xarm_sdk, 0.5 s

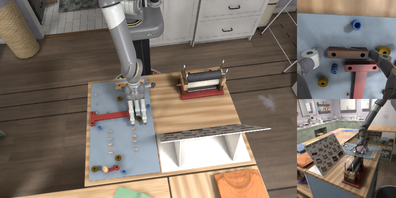R 518 -25 34, 5 0 -100, 100 -2 5, 93, tips 0 -60 176, 30 124 157, 0 57 178, -30 125 157. Base. Camera 1158 -5 1055, -54 4 -84, 13 99 -4
arm.set_servo_cartesian([518.4, -25.2, 33.7, 177.2, -0.1, 89.0])
arm.set_gripper_position(520)
arm.move_thumb(0.0, -59.9, 175.7)
arm.move_index(30.3, 124.3, 157.2)
arm.move_middle(0.0, 56.7, 178.1)
arm.move_ring(-30.3, 125.0, 156.6)
base.move(0.0, 0.0, 0.0)

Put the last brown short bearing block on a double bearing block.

arm.set_servo_cartesian([518.3, -25.3, 33.6, 177.2, -0.1, 89.0])
arm.set_gripper_position(448)
arm.move_thumb(0.0, -53.0, 175.7)
arm.move_index(30.3, 124.5, 156.9)
arm.move_middle(0.0, 49.6, 178.1)
arm.move_ring(-30.3, 124.8, 156.5)
